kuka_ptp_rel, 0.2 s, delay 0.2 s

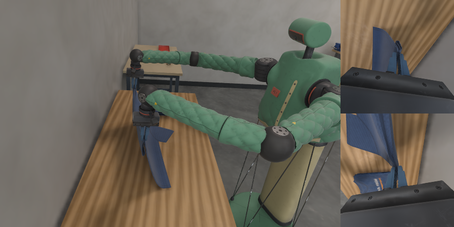R joints 78 62 -69 85 -100 95 -62, 855 -575 312, 9 -3 -100, 99 -13 9, 6. L joints 89 23 -85 78 84 -90 -43, 934 33 313, 8 -2 -100, 99 -12 9, 7. Torso joints 750. Base. Camera 1146 881 910, -32 -82 -47, -94 33 6

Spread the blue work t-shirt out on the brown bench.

R: PTP_REL {A1 1.01, A2 -0.08, A3 0.57, A4 0.28, A5 -1.43, A6 -0.92, A7 1.09}
R: GRIP(5.1)
L: PTP_REL {A1 1.68, A2 -0.49, A3 -0.54, A4 -1.35, A5 -0.41, A6 1.87, A7 -1.65}
L: GRIP(6.0)
SET_torso({t1 -2.4})
